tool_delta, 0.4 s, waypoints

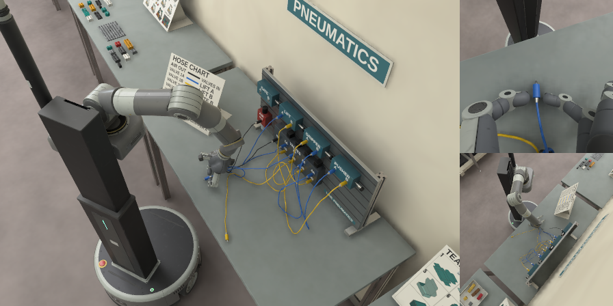R -130 1500 1120, -40 92 0, -11 -5 99, 23, tips 0 -24 158, 30 125 157, 0 22 160, -30 125 157. Base. Camera 1515, -2 76 64, 100 2 0

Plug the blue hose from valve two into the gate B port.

R500500500500500500488t500506500i500500500m500493500 B500500500
